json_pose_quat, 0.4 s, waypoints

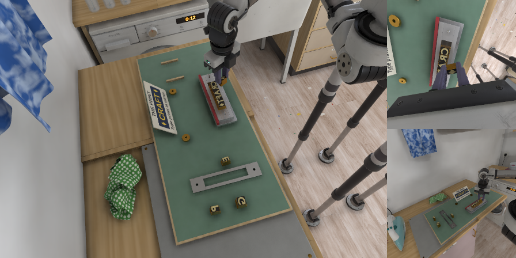R 559 -195 969, 0 0 -100, -90 -44 0, 23. Base. Camera 760 387 1624, -7 -53 -84, -96 26 -8
{"arm": {"position": [0.559, -0.195, 0.969], "rotation": [0.001, 0.847, -0.531, 0.001], "gripper": 0.023}, "base": [0.000, 0.000, 0.000]}

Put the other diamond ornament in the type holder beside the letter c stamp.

{"arm": {"position": [0.572, -0.221, 0.968], "rotation": [0.000, 0.757, -0.653, 0.000], "gripper": 0.019}}
